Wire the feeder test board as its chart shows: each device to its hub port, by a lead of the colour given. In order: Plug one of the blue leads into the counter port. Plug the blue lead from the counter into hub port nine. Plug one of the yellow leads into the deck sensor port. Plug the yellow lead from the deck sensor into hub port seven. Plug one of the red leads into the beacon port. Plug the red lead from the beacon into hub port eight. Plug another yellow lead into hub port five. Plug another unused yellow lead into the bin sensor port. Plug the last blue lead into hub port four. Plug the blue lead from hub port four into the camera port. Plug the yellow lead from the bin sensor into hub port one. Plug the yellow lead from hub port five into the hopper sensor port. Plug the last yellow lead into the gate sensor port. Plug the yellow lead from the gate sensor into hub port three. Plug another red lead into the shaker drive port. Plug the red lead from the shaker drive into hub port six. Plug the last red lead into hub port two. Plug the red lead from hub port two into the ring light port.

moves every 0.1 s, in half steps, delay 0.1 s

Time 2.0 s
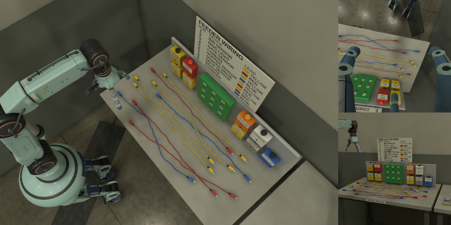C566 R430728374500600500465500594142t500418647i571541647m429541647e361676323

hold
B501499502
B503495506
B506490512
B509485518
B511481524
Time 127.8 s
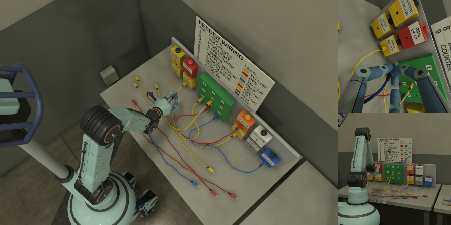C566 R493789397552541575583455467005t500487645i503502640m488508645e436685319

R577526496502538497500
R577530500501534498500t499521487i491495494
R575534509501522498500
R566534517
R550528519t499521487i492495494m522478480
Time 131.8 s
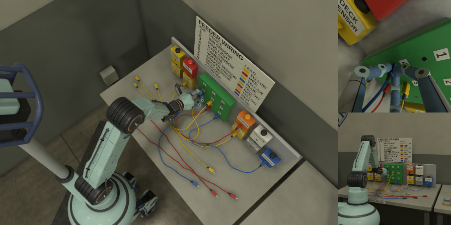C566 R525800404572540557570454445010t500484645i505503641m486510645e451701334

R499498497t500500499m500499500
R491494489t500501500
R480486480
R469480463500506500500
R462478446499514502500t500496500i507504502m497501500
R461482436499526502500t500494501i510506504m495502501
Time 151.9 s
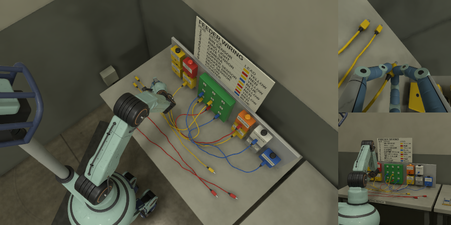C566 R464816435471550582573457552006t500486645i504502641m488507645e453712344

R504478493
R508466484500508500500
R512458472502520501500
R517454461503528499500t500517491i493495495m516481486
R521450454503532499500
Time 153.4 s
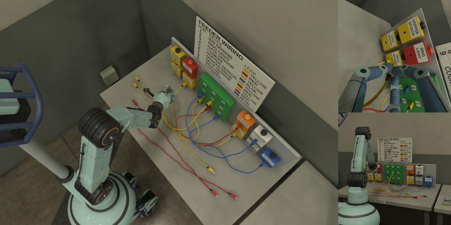C566 R487784402538544582588455483005t500486645i503502640m488507645e434683314

R560478470501538498500
R563484477502538497500
R567492486502536497500
R567500496502536497500
R568510506501530498500
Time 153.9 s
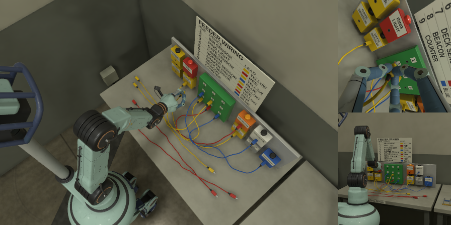C566 R505779395563541565577455455005t500486645i503501640m488507645e434683316

R569516519501518498500t499523486i489492492
R559518523
R540516519
R521510512
Rt499518490i497497497m518478483
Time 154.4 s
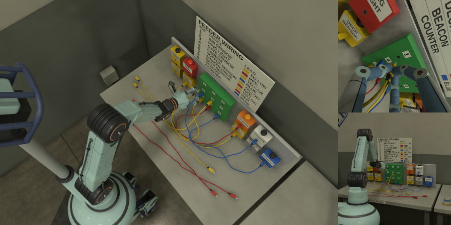C566 R519783399570541558571454446005t500486645i503501640m488507645e441688322

Rt499517491i499498499m517479485
R500500500t499519489m517479484
Rt499519489
R506502506500502500500
R517502514501504498500t499519489
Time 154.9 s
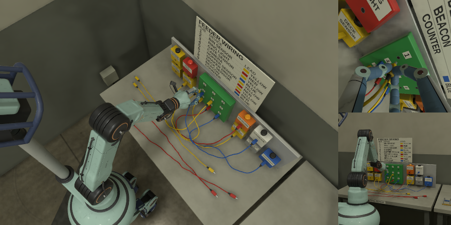C566 R520784399571540558571454446005t500486645i503501641m488507645e441689323

R519502515t499519489
R512502510t499519489
R507500507t499519489
R507500507t499519489i499498499m518479484
R509500508t499519489
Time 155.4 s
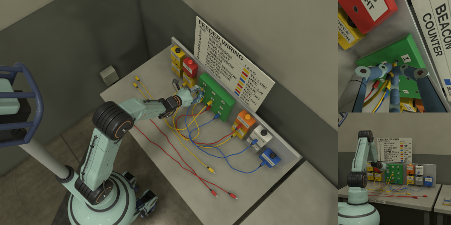C566 R523784402572540557569454445005t500486645i503501641m488507645e443691325

R512500508t499519489
R512500508t498519489
R512500510t498522487i496496497m521478481
R514500512t498524484i493495495m524477477
R514500512t498526483i491494493m526475474
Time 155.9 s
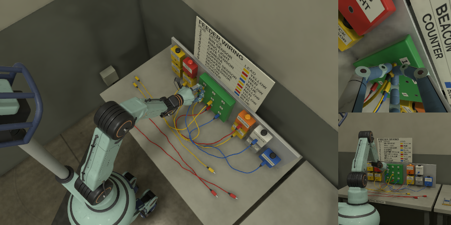C566 R525784404572540557569454445005t500486645i504501640m488507645e444692326

R514502512t498523486m526475475
R511502509t498523486m524476477
R504500505t498523486i492494494
R502500501t498523485
R498500499t498523485
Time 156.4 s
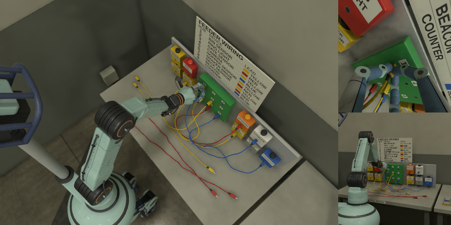C566 R526784404572540557570454445005t500486645i503501640m488507645e445692326

R495500497t498523485
Rt498520488i496496497m521476479
Rt498517490i499498500m518479483
Rt498521488i496497498m522477479
Rt498525483i493495495m525475475
Rt498525483i492495494m527477474
Rt499513493i496497497m514488490
Rt500499500i501500500m499500500
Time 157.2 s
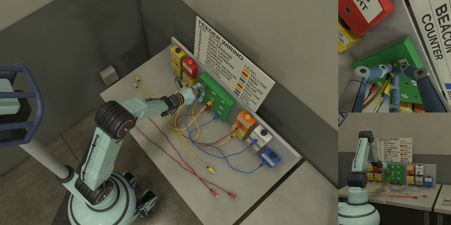C566 R526784404572539557569454444005t500486645i504501641m488507645e444692326

Rt500497500i502501500m498501500
Rt500497500i503502500m497501500
hold
R498500499
R492494494t500501500
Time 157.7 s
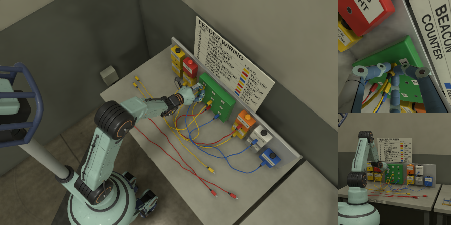C566 R526784404572540557569454445012t500482645i506503641m485510646e444692326

R480486487
R462480482500494500500t500500501i504502502m499500500
R446480481499486502500t500499500
R438486485499476502500t500495501i510506504m496502501
R436498496499466502500t500494501i510506504m495502501
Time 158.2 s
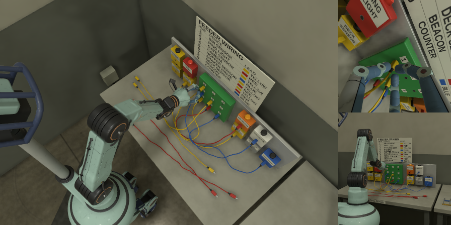C566 R516780400568540562573454450016t500482645i510505642m484510646e438686319

R433506504496462502500i508505503
R433510511496462502500i505503501
R434514516498460503500t500499500i503502501m499501500
R436516520498460503500t500499500
R437520526499460502500
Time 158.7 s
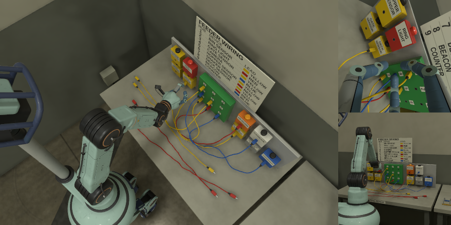C566 R499781402545542579586454475030t500477646i520511646m480512647e437684316

R437522530499460502500
R439524534497458501500
R441526538497458501500
R444528542496460502500
R449530545496460502500
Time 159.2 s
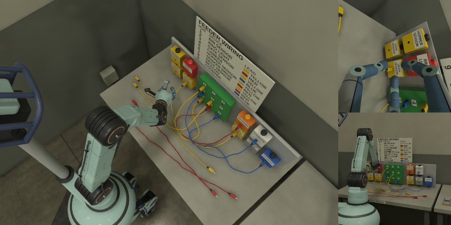C566 R481787411514544588589455509031t500476646i520511646m479512647e440687320

R447532547497460501500
R447532547497460501500
R447530547497460501500
R451530549498460499500
R451532552498460499500
